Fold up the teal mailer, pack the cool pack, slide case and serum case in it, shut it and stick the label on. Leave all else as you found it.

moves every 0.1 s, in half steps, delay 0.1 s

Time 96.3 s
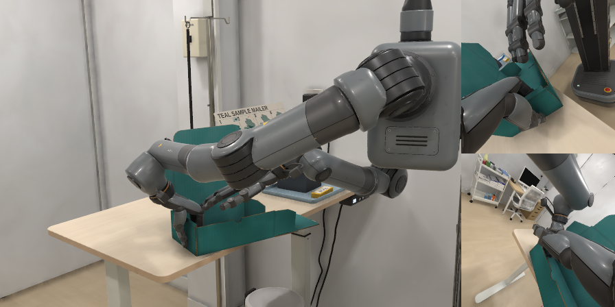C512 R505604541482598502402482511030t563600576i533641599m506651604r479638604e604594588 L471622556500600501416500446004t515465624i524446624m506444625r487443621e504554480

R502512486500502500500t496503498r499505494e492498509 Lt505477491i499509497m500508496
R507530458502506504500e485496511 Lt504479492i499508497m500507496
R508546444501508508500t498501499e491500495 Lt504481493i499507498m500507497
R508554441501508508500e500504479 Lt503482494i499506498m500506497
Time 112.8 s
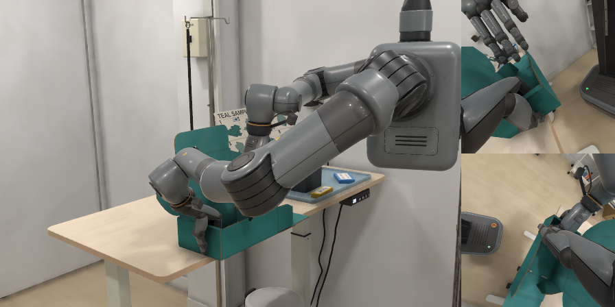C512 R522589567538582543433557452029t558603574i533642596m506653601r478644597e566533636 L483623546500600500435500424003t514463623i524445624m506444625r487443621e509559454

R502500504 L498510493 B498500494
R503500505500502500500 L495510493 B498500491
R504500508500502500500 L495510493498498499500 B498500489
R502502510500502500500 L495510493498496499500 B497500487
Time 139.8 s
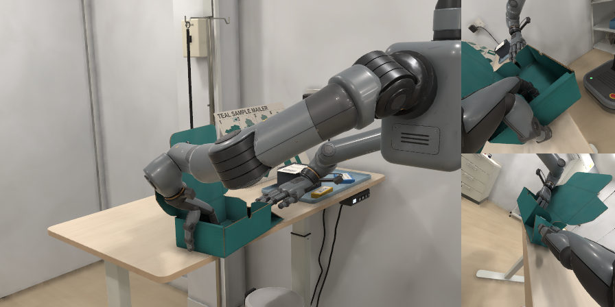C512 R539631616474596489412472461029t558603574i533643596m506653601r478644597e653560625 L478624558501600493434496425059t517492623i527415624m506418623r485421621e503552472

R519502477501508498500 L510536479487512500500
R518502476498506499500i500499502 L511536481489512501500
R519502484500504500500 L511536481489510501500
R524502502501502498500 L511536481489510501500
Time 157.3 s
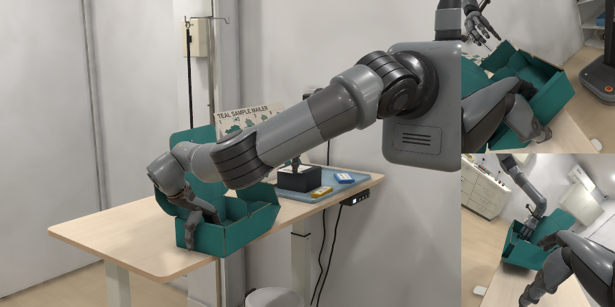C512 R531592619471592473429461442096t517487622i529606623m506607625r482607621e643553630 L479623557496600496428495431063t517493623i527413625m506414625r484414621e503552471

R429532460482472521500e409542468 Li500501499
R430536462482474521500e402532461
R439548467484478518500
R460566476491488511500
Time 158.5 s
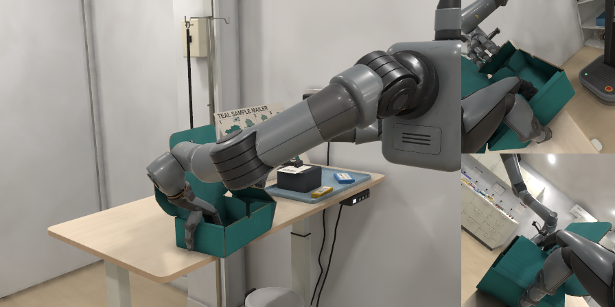C512 R507603596465580451454440435096t517486621i529606623m506607625r482607621e615562617 L479623557496600497428495431062t517493623i527414624m506414624r484414621e503552471

R474496475504500495500
R483500486
R490502497 Li500501500
Rt501504501 Li500501501
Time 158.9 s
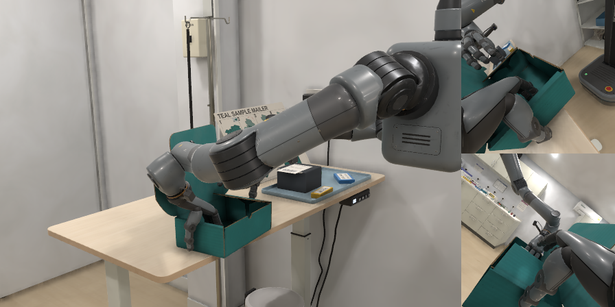C512 R504602592466582453453442433096t517485621i529606623m506607625r482607621e613561616 L479623557496600497428495431062t517493623i527414624m506414624r484414621e503552471

hold
Rt501502501i499492501m500496500r500496500
R492506504501500498500t500501500i499486501m500490500r501490500 Lm500492503
R493508505i499486501m500488500r501489500 Li500501500
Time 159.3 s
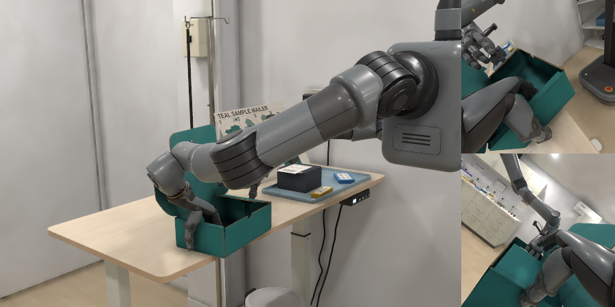C512 R504602592466582453453442433096t517486621i529601624m506605624r482604621e613561616 L479623557496600496428495431062t517493623i527414625m506414625r484414621e503552471

R495508506501500498500i499488500m500488500r501489500
R496510505i499488500m500488500r501489500 Lm500492503
R496510505503500497500t500501501i500495500m500488500r501489500
R495510506i500495500m500495500r501490500
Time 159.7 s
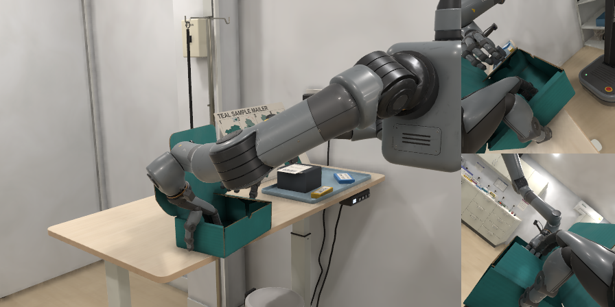C512 R505602592467583455452444432083t517487621i527584625m506589625r484589621e614561617 L479623557496600497428495431062t517493623i527414625m506414625r484414621e503552471

R495508506m500495500r500496500 Lm500491503
R495510506501500498500t500515504i500496500m500499500r501494500
R495510506503500497500
R495510506503500497500
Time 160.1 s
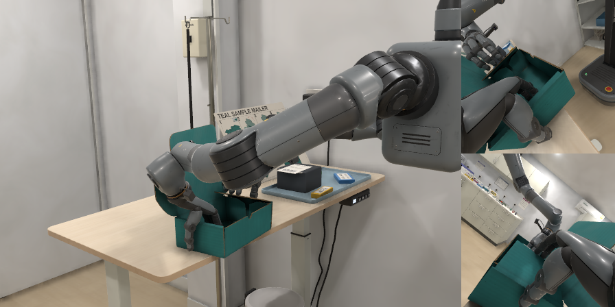C512 R505604593468584456452446431074t517492623i527580625m506583625r484581621e614561617 L479623557496600497428495431062t517493623i527414625m506414625r484414621e503552471

R493510505503500497500t500508501i500498500m500499500r500498500
R495510503504500495500
R495508503504500495500t500505500
R493506502503500497500t500504500i500499500m500499500r500498499
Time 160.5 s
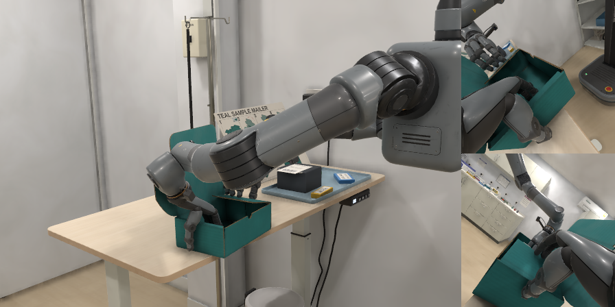C512 R506605594470586459450449430065t517500625i526578625m506583625r485578622e614560617 L479623557496600497428495431062t517493623i527414625m506414625r484414621e503552471

Rt500504500i500498500m500498500
Rt500504500r500498500
Rt500504500 L493506502500500500500
Rt500505500i500498500m500498500r500498500 Li500501499
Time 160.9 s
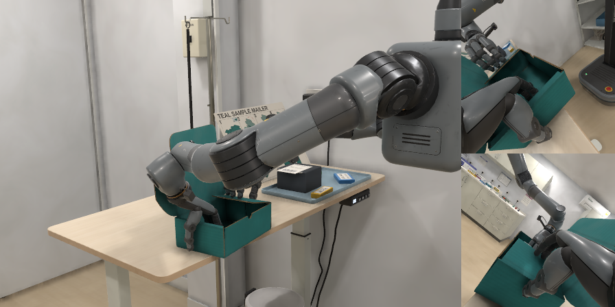C512 R506605594471587459450450429061t517501624i526577625m506581625r485576621e614560617 L479623557496600497428495431062t517493623i527414625m506414625r484414621e503552470

Rr500498500
Rt500504500i500497500m500497500r500498500 L500508500i500499500m500499500
Rt500505500r500498500 Lm500501499
R499502502i500498500m500498500r500498500 Lm500502499
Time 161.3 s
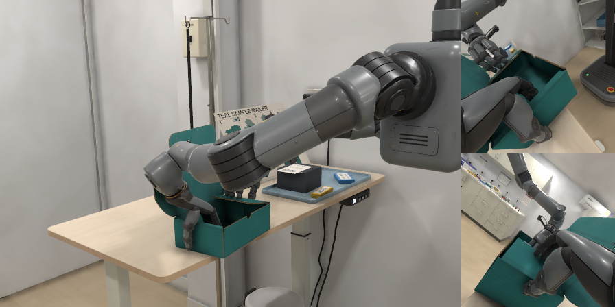C512 R505605594471587459450450429056t517504624i526574625m506578625r485574621e614560617 L478623557497600498428496431065t517493623i527414624m506408627r484414621e503552470

Rt500505500i500498500m500497500r500497500 Lm500503499
Rt500505500i500497500r500497500 L500510497
R498504499503500497500t500506500m500497500r500497500 L501524493492500504500m500504500
R499506502507500495500i500497499r500497500 L502536488489500504500m500505500
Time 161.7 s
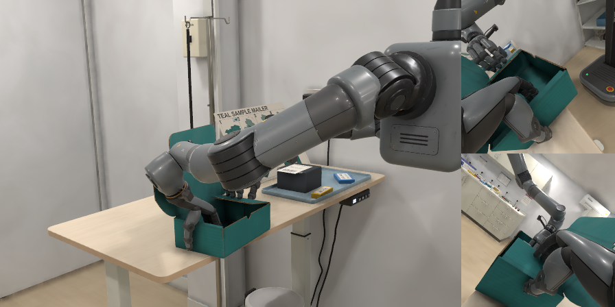C512 R505605594471587459450450429051t517506624i526572625m506575625r485571621e613560617 L478623558496600497428495431065t517493623i527414625m506409625r484414621e503552471

R499508502510500495500t500506499i500497499m500497499r500497500 L503536487489500504500t500498501m500506501
R496510502509500492500t501506499i500496499m500497499r500497500 L500536487490500502500m500507501
R493512502511500491500t501506500i500496500m500496500r500497500 Lm500508501
R496510502509500492500t501506500i500495500m500496500r500496500 L502536488t500496500m500509501
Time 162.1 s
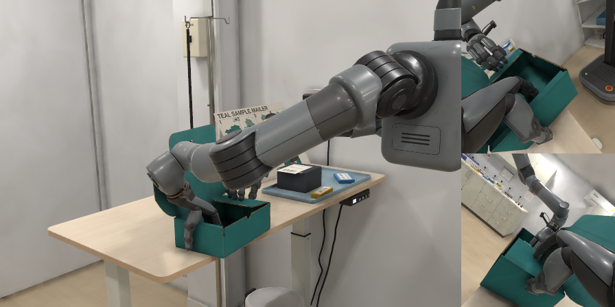C512 R506607595475591466447458426043t517511623i525568624m506572624r486567621e613558618 L478623558496600497428495431067t517495624i527414625m506409624r484414621e503552471

R497510500509500492500t500505500m500496500r500496500 Lm500510501
R496512502513500490500i500496500m500497500r500496500 Lt500496500m500511501
R494518500519500487500m500497500r500496500 Lm500512501
R491522498521500484500r500496500 Lt500496501m500513501
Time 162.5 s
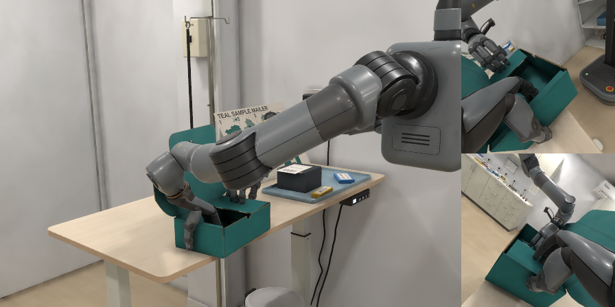C512 R506609595481595475445469423035t517515623i525565624m506567624r486562621e611555619 L479623558496600497428495431065t517493623i527414625m506409624r484414621e503552471

R491524495523500483500i500498500m500498500r500499500 Lm500513501
R493530496524500481500t500501500 Lm500513501
R494538498524500481500 Lm500513500
R494538500523500483500 Lm500514500
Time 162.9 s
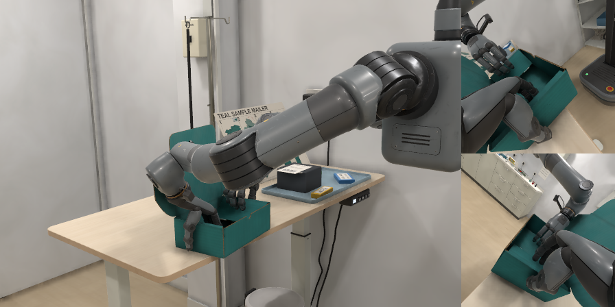C512 R506613594493599492442490419033t517515624i525562624m506565624r486561621e606551618 L479623558496600497428495431064t516493624i527414625m506411624r484414621e503553471

R496526502513500488500t500501500i500501500 Lt501495500
L502536488489500504500m500506501
Lt501498500i500502501m500500501
Li500503501m500497501
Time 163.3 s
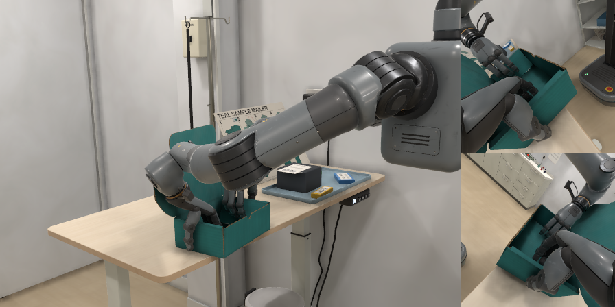C512 R506617594500600500442500419033t517515624i525563624m506565624r486561621e603550617 L478624557496600496428495430055t517490624i527412624m506424624r484414621e503552471

R496504505t500502500i500498500m500498500 Lt501500500m500495501
Lm500493501
Lt500501500i500504501m500491501
R497504503500500500500i500498500 Lm500490501
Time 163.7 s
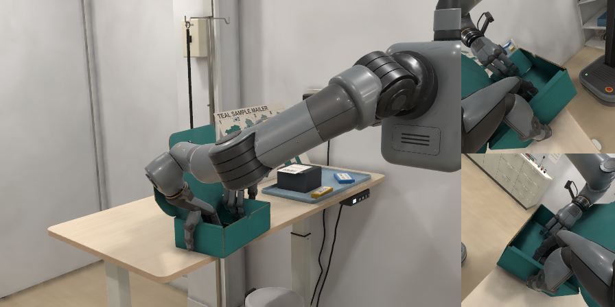C512 R506617594500600500442500419031t517516624i525562625m506564624r486562621e603550617 L478624557497600496429495430056t518490624i527412624m506423624r484414621e503552471

Lt500501500m500489501
Rt500502500 L503536490t500501500i499505501m500489501
R498510509t501507499i500495499m500498500e499496502 Lm500489501
R500514513 Lm500490501
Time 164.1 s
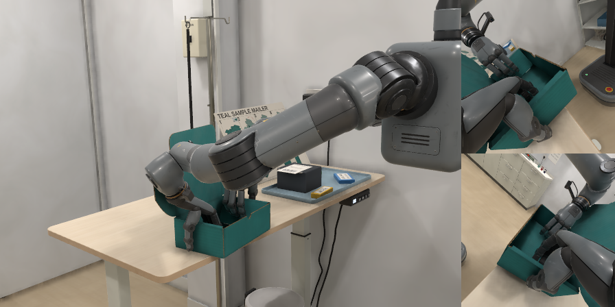C512 R506617595500600500442500419030t517516624i525562625m506564624r486562621e603550617 L478623557497600496429495430061t517492624i527413625m506417624r484414621e503552471

R502516513t500507500i499494499m500496500r500498499 Lt499500500i499505501m500491501
R501514511t500505500i499494499r500497499 Li499506501m500491501
R499512510t500506499i499494498m500496499r500499500
R499514510t500507499i499493498
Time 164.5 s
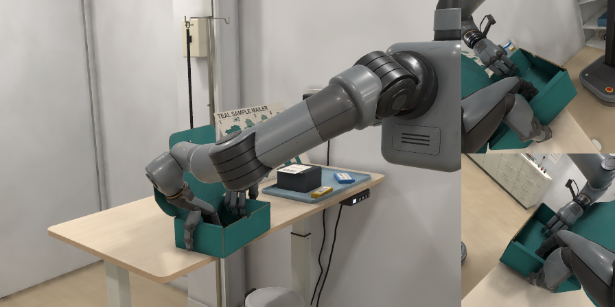C512 R507618596499600500442499418021t517523623i525559625m506561625r486561621e604550617 L478623557497600496429495430063t517492624i527413625m506413624r484414621e503552471

R501514511t500507499i499492498
R502514513t501508499m500496499r500498499
R501516514t501509498i499491497 Li499507500m500495501
R501518514t501509498i499490496m500495498
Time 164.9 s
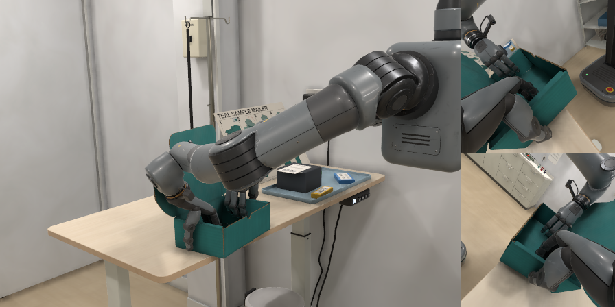C512 R507618596499600500442499418020t517524623i525560625m506561625r486561621e604550617 L478623557497600496429495430063t516492624i527413625m506412624r484414621e503552471

R503518515t501510498i499489496 Lm500495502
R503518515t501511497m500494498 Lt501500500
R504520517t501512497i499488496 Lm500496502
Rt501513497 Li499508500
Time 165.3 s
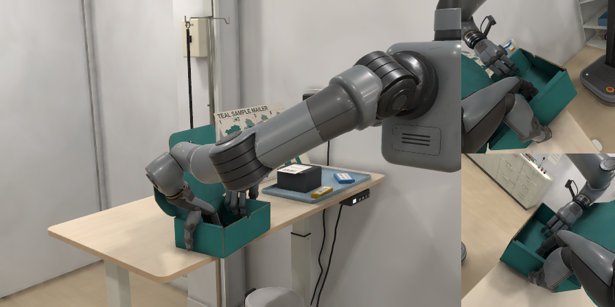C512 R507618596499600500442499418019t517525623i525560625m506561624r486561621e604551617 L478623557496600497429495430063t517493624i527413625m506413624r484414621e503552471

Rt501513497i499487496m500493498
Lm500496502
hold
hold
Lm500496502
Lt500499500i499508500
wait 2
R503516515t502515496i499485494m500492496
R504512517t502517496i499484494r500497499 Lt500498500m500497503
R504508517
R504504517m500491497 Li499508500
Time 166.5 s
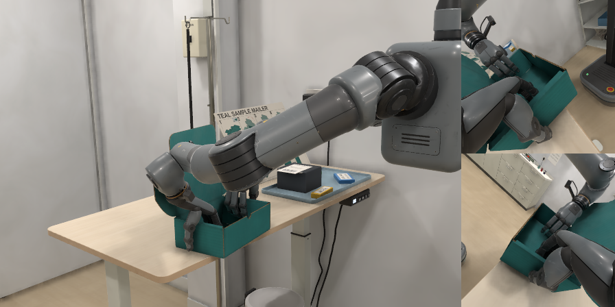C512 R507618596499600499442499418018t517526623i525560625m506562625r486561621e605551618 L478623557496600497429495430062t517492623i527415625m506413624r484414621e503552471

R503502515
R503500515501500498500
hold
Rt502515495i499482493m500490495
Li499506500
Li499505500
hold
hold
Lt500500501i500504500
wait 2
Lt500499500i500504500m500498503
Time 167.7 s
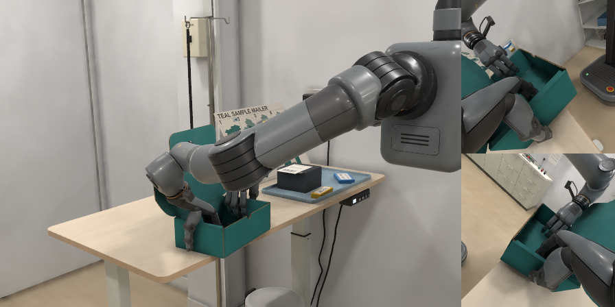C512 R507618597499600499443499418018t517527623i525561625m506562625r486562621e605550618 L478623557496600497428495431062t517493624i527416625m506413624r484414621e503552471

Li500503500
hold
Rt502519494i498479492m500488495r500496499
R501498514t503528489i498475488m500486493r500494498 Lt500499499
R501494514t504529489i498474488 Li500502500m500499503
R500492513m500485493 Lt500499499
R500490513 Lt500499500
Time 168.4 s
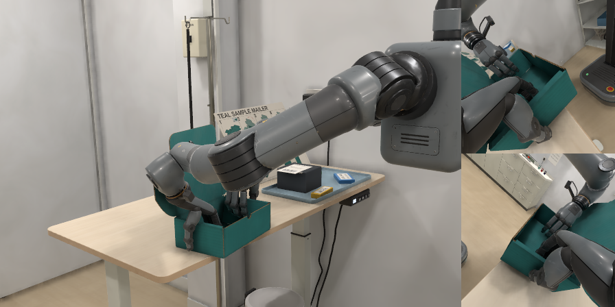C512 R507618597500600499443499418016t517528623i525560625m506561625r486561621e605550618 L479623558496600497428495431061t517492623i527416625m506413624r484414621e503552471

R498488512 Li500501500
R497488510m500488494 Li500500501
R493488505t504527488i498477490m500490497
R493490505 Lt500499501i500499501
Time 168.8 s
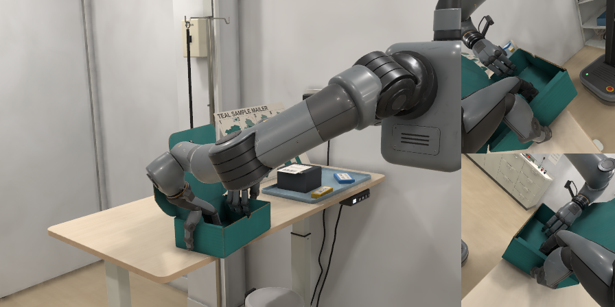C512 R508617598500600500442500418004t518534622i524553624m506555623r487557619e605550618 L479623558496600497428495431061t517492623i527416625m506414625r484414621e503552471

Rt504529487i498475488m500488496r500499500
R493492505 Li500498500
L502538488
Li500498500
R495490506 Li500497500
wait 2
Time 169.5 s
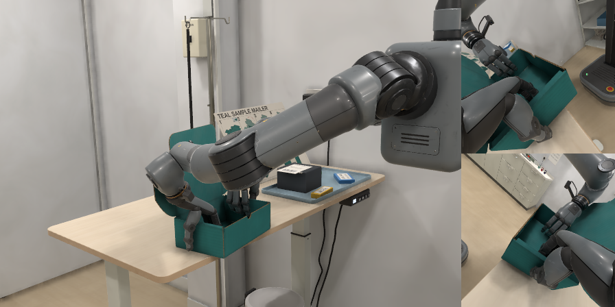C512 R508617597500600500442500418004t517532622i524552624m506553624r487556619e605550619 L478623557496600497428495431062t517492624i527416625m506413625r484414621e503552471

R495498506t504528488i498478489m500490495r500499500 Li500497500
R495504503t503525490i498479490m500491495
R495508503t503523491i498481491m500492496 Li500496499m500500502
R495514503t502521492i499482491
R495520503t502520493i499483492
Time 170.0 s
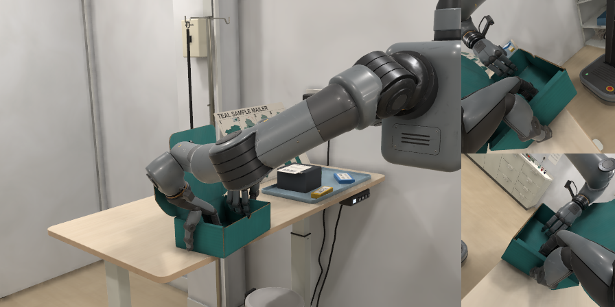C512 R508617597499600500442499418004t517532622i524551625m506553624r487555619e605550618 L478623557496600497428495431062t517492624i527415625m506413624r484414621e503552471

R495524503i499484492m500493497 L501536490t499499500
R496530505t502519493i499485493m500494497 Lm500501503
R496536505t502520493i499487494 Lt500499499
R496538505
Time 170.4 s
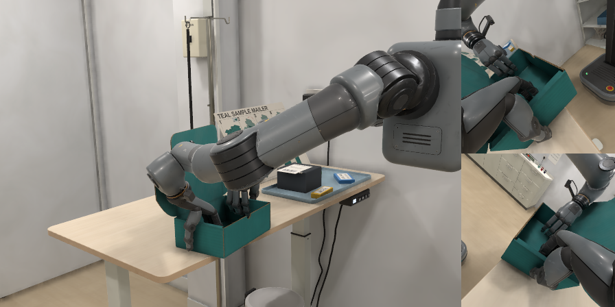C512 R508618597499600500442499418004t517531622i524550624m506552623r487555619e604551617 L479623557495600497428495430063t516493624i527412624m506413624r484414621e503552471

R496536505m500495498 Li500500501
Rt502520494r500501501 Li500501501
hold
Lt501500501i500501500
R498530506r500499500
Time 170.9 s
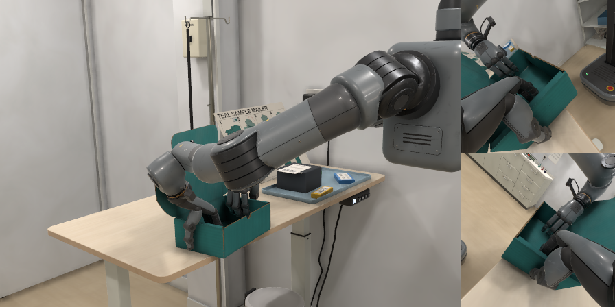C512 R508619597499600500442500418004t517531622i524550624m506552623r487556620e604551617 L479623558495600497429495430064t517493623i527412625m506414625r484414621e503553471

Li500502500
hold
Rt503524492i499486494m500494498r500498499 L502530488t500502500i500499500m500496502r500497500
R498522506t504532486i498481490m500492496r500497499 L506492484t500503500i500498500m500495502r500496500
R499516507t504533485i498480490 L513448479i500497500m500494502
R499510507t505535484i498477489m500489495 L511408483m500497500
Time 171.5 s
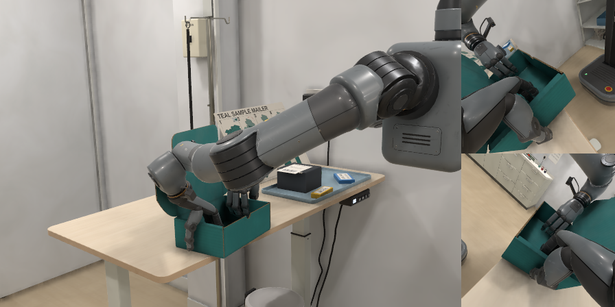C512 R507619597499600500442500418004t517531622i524550624m506552623r487554619e605551618 L480621555495600494428493431068t517495624i527411625m506410626r484411621e502550467

R502504507 L513396479497500500500m500500498
Rr500498499 L509398471497490497500e498438453
R502504504 L500404463498476493500m500501499e504432446
R505504510500502500500e503494505 L487416450501460490500
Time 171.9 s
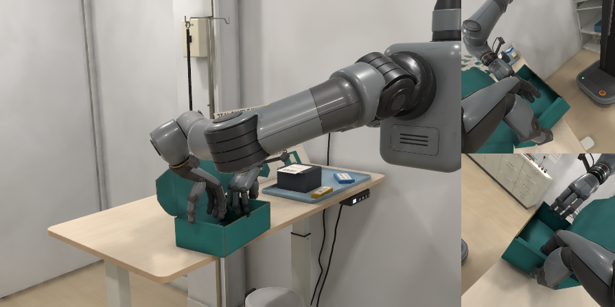C512 R508619599500600500442500418004t517531623i524550625m506551624r487553620e605551618 L482596548497600492435492425070t517496624i528410625m506409625r484410621e502536456

R510504516 L477432441502444486500
R515504526500504500500 L469438434503436484500
R517504533500504500500 L469442434502434486500
R515504531500504500500 L472442437502436486500
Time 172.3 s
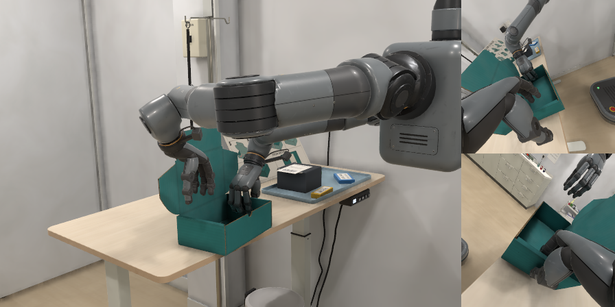C512 R510619603500600500440500420004t516531623i524550625m506551624r487553619e608550620 L477583536509600495468498405070t517497624i528410625m506410625r484410621e510516441

R513504524 L473446443502440486500
R508504512500502500500 L483466467501464493500
L495490490500488497500
L498502499
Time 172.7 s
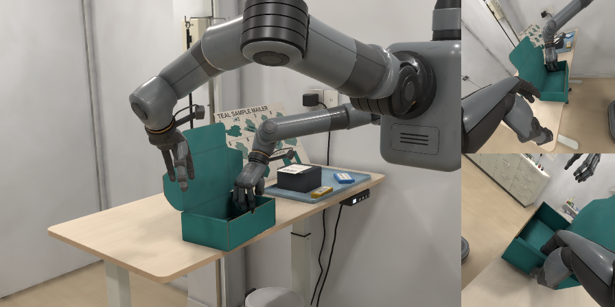C512 R512619607499600500439499421004t516531623i524550625m506551624r487553619e610550621 L473574526517599501503500400070t517497624i528410625m506410625r484410621e517495440

hold
hold
hold
B504500497
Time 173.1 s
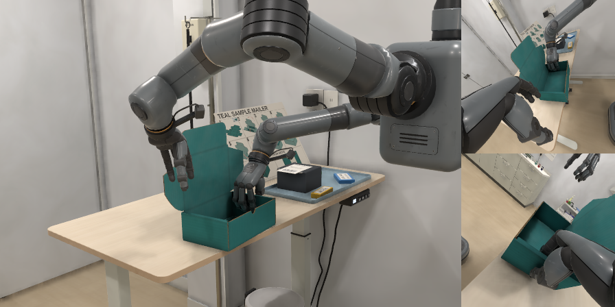C512 R512619607500600500439500421004t516531623i524550625m506551624r487553619e610550622 L473574526518598501503500400070t517497624i528410625m506410625r484410621e517495440

B516500488
B531499477
R494508510 L492504512 B541499470
B541499470
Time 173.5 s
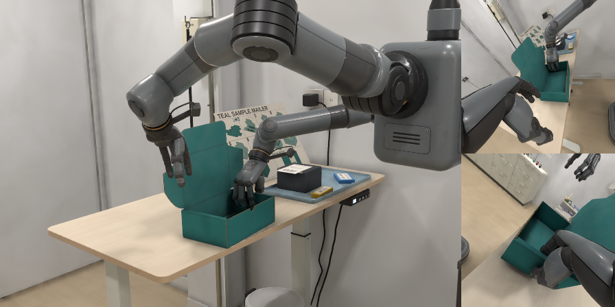C512 R511618618499600500435500424004t516531623i524550625m506551624r487553619e609550630 L468573539517599500498501400070t517497624i528410625m506410625r484410621e505496455

B533499476
B518500488
R510502485 L509494484
hold
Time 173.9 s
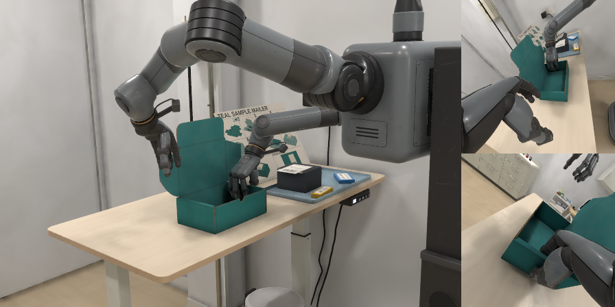C512 R508619636500600499430499428003t516530623i524549625m506551624r487553619e609550638 L461575560518598498492499400070t517497624i528410625m506410625r484410621e496495467

Rr500499500 L509496484
hold
hold
hold
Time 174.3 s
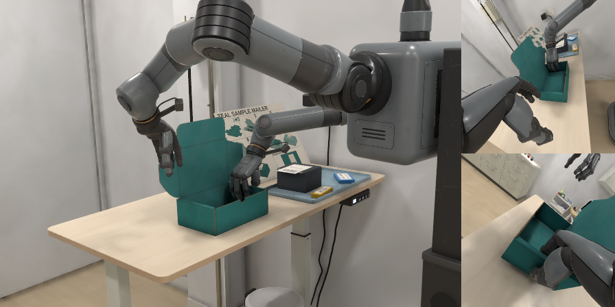C512 R509619632499600500431500428004t516531623i524549625m506551624r487553620e608550637 L462574556517598499493500400070t517497624i528410625m506410625r484410621e497495466

hold
hold
hold
R499500502t506533486i498480490r500499500
